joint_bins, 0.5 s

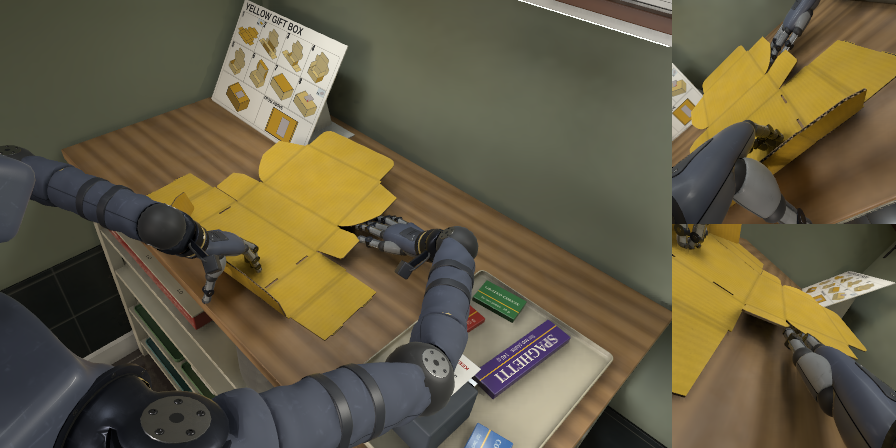R joints 66 33 -63 46 115 -58 -70, 699 -221 854, 13 23 -96, 44 86 27, 28, tips 56 104 74, 27 143 98, 4 151 105, -18 144 97, -40 123 85. L joints 80 29 -91 119 44 -79 76, 472 13 897, -1 0 -100, -95 30 1, 96, tips 15 12 123, 21 -105 124, 4 -107 125, -12 -107 122, -28 -104 102. Torso joints 656. Base. Camera -72 -450 1653, 69 31 -66, 44 -90 3

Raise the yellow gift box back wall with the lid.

126 131 133 138 113 153 101 78 128 128 128 127 129 128 128 128 128 129 128 128 128 128 128 127 128 128 128 127 129 128 255 128 128 128 128 128 128 129 128 129 128 128 128 128 128 128 128 128 128 128
